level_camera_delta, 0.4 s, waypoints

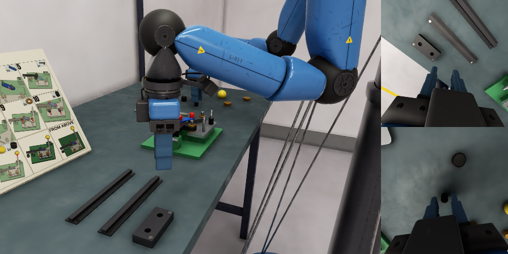R 35 345 1179, 0 100 0, 39 0 92, 29. L -45 264 499, -1 100 0, -17 0 99, 32. Base. Camera 379, 1 37 93, 100 -3 0

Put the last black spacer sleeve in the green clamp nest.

R501510500 L500500500500500500500 B500500500
